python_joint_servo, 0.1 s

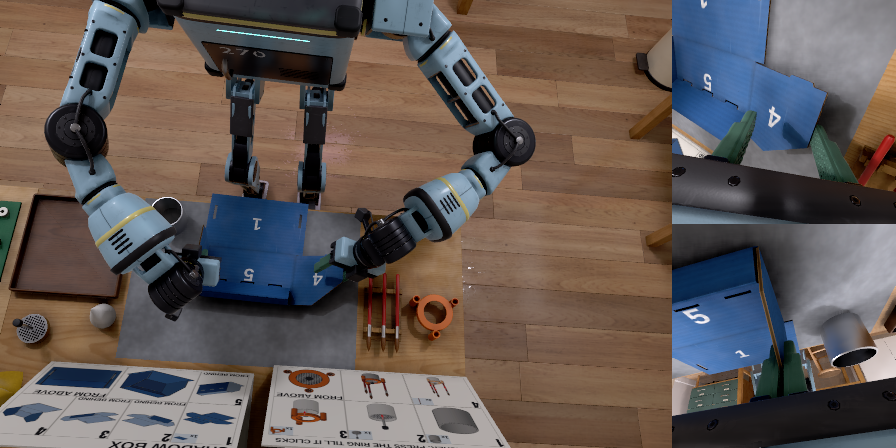R joints 106 12 -107 58 -61 96 -136, 488 -102 80, -55 0 -83, -1 -100 1, 2. L joints 76 51 -69 104 -98 62 -137, 489 182 57, 12 -48 -87, 7 88 -47, 60. Torso joints 449. Base. Camera 811 122 1212, -35 5 -94, -8 99 8
right.servo_j([1.856, 0.207, -1.870, 1.017, -1.067, 1.676, -2.366])
right.gripper.move(0.002)
left.servo_j([1.330, 0.897, -1.206, 1.816, -1.702, 1.080, -2.397])
left.gripper.move(0.060)
torso.move(0.449)
base.move(0.000, 0.000, 0.000)

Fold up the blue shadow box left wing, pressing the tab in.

right.servo_j([1.814, 0.135, -1.867, 0.847, -1.044, 1.753, -2.449])
right.gripper.move(0.000)
left.servo_j([1.367, 0.854, -1.197, 1.755, -1.615, 1.163, -2.399])
left.gripper.move(0.059)
